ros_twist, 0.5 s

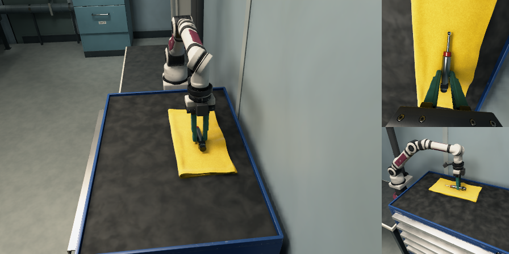R 517 39 991, 6 0 -100, -6 100 0, 21. Camera 1242 -64 1585, -79 8 -61, 11 99 0

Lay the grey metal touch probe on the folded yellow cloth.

twist: {linear: {x: -0.001, y: 0.000, z: -0.004}, angular: {x: 0.00, y: 0.00, z: 0.00}}
gripper: {position: 0.042}
